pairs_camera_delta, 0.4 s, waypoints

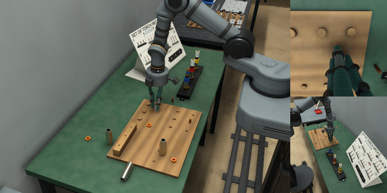R 54 43 1414, -1 82 58, -37 -54 76, 20. Base. Camera 892, 0 -82 -58

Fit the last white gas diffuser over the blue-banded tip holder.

position x=+23 y=-55 z=-9 grip=-20 | base forward=+0 left=+0 turn_left=+0.0
